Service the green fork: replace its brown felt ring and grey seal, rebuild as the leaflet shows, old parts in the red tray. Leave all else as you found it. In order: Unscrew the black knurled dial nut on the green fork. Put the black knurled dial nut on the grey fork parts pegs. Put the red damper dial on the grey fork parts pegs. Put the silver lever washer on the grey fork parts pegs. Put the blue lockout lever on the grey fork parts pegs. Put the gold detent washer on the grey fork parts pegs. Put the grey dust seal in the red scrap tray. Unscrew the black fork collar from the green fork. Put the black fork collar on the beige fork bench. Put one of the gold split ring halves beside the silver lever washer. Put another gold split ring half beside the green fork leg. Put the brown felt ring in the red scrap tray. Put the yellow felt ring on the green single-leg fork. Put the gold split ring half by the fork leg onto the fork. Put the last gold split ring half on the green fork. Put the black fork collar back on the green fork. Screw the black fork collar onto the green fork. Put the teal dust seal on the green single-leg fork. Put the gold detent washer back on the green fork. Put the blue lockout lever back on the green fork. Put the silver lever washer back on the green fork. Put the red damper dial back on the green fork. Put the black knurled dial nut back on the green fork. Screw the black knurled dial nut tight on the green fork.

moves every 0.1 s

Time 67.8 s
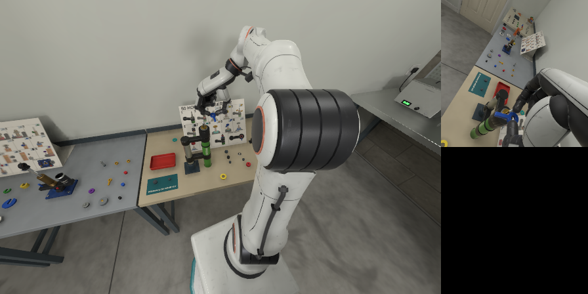C548 R493597389499600501400499498008t524545655i525585657m509563594r486559584l470558576e524533291 E477548

R535522491i501495498m500501497r500501497l500501498
R526535494498501499500t501506497i501494497m500501497r500501497l500501498
R518544496t501507497m500501498l500501498
R511550497m500500498
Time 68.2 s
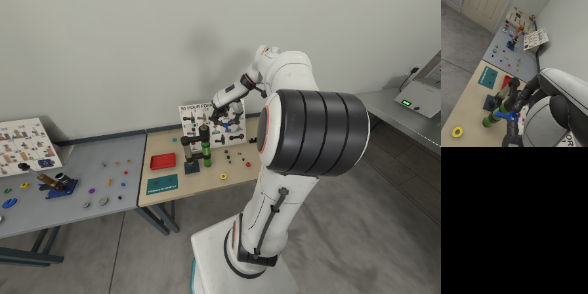C548 R505611386499600500400499499009t525545655i526585657m509564590r486560581l469559573e525533290 E477548

R507552497500500499500r500501499
R506552498
R506553498501501499500
R505552498
